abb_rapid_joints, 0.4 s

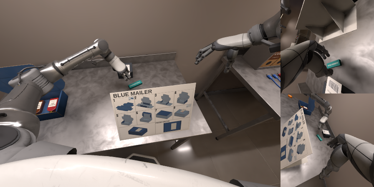R joints 49 71 -27 124 97 -73 -4, 556 -237 350, 0 0 -100, 42 91 0, 104, tips 9 -10 133, 25 113 135, 6 113 135, -11 113 131. L joints 45 51 -42 95 99 -74 -87, 638 213 129, 30 -13 -94, 51 86 4, 47, tips 13 -19 134, 26 -83 135, 7 -83 135, -11 -44 72. Torso joints 788. Base. Camera 128 12 677, 57 10 -81, 17 -99 0
T_ROB_R: MoveAbsJ [48.9,71.2,-27.5,124.5,97.3,-73.0,-4.3], vmax, fine, tool0;
T_ROB_R: g_MoveTo 103.7;
T_ROB_R: Set_thumb [8.8,-10.1,132.9];
T_ROB_R: Set_index [24.7,112.5,134.5];
T_ROB_R: Set_middle [6.4,112.9,135.1];
T_ROB_R: Set_ring [-11.0,113.3,131.2];
T_ROB_L: MoveAbsJ [45.4,51.1,-41.6,95.4,98.5,-74.5,-87.0], vmax, fine, tool0;
T_ROB_L: g_MoveTo 47.5;
T_ROB_L: Set_thumb [13.4,-19.0,134.2];
T_ROB_L: Set_index [25.9,-82.7,135.3];
T_ROB_L: Set_middle [6.6,-82.6,135.0];
T_ROB_L: Set_ring [-10.8,-43.6,71.5];
Set_torso [788.2];
Set_base [0.0,0.0,0.0];

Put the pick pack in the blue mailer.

T_ROB_R: MoveAbsJ [48.8,71.3,-27.4,124.5,97.4,-72.9,-4.3], vmax, fine, tool0;
T_ROB_R: Set_thumb [8.4,-10.0,132.9];
T_ROB_R: Set_index [25.2,113.1,134.9];
T_ROB_R: Set_middle [6.4,113.5,135.1];
T_ROB_R: Set_ring [-11.6,112.7,131.9];
T_ROB_L: MoveAbsJ [57.3,36.6,-45.9,74.6,101.0,-86.3,-104.2], vmax, fine, tool0;
T_ROB_L: g_MoveTo 47.4;
T_ROB_L: Set_thumb [13.1,-18.8,134.5];
T_ROB_L: Set_index [26.0,-82.2,135.5];
T_ROB_L: Set_middle [6.6,-83.1,135.0];
Set_base [0.0,-0.1,0.0];
